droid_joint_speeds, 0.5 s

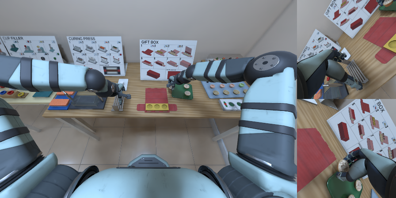R joints 123 20 31 92 24 4 -27, 611 -161 80, 0 0 -100, 98 18 0, 38, tips 12 13 105, 18 64 106, 3 64 106, -10 58 102. L joints 138 31 48 128 54 13 -2, 472 152 151, 0 0 -100, -100 1 0, 81, tips 13 10 103, 18 -89 104, 3 -90 105, -11 -90 102. Torso joints 683. Base. Head 0 54. Camera 128 0 606, 58 0 -82, 0 -100 0

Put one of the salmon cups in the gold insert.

[0.13, -0.33, 0.26, 0.53, 0.33, 0.35, 0.65, 0.56, 0.000, 0.000, 0.000, 0.000, 0.000, 0.000, 0.000, 0.000, 0.000, 0.000, 0.000, 0.000, 0.00, 0.00, 0.00, 0.00, 0.00, 0.00, 0.00, 0.00, 0.000, 0.000, 0.000, 0.000, 0.000, 0.000, 0.000, 0.000, 0.000, 0.000, 0.000, 0.000, 0.000, 0.000, 0.000, 0.000, 0.00, 0.00]
